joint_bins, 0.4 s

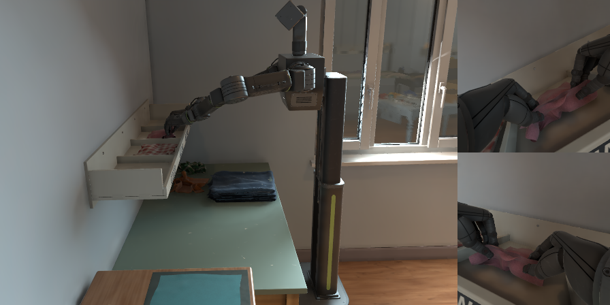R joints 61 36 -79 87 8 -23 98, 657 -50 383, 35 59 -73, 90 0 43, 0, tips 15 28 106, 17 41 105, 5 40 106, -11 39 103, -23 75 92. L joints 89 28 -115 90 7 -41 122, 658 38 384, 41 -34 -85, -90 0 -43, 0, tips 14 -28 106, 19 -41 105, 2 -40 106, -10 -39 103, -23 -40 92. Torso joints 939. Base. Camera 390 1869 867, 0 -95 -31, -100 1 -2

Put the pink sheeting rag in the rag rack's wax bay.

130 130 123 131 136 125 127 0 128 128 128 128 128 128 128 128 128 128 128 128 128 128 128 130 128 125 130 139 130 123 0 128 128 128 128 128 128 128 128 128 128 128 128 128 128 128 128 128 128 128
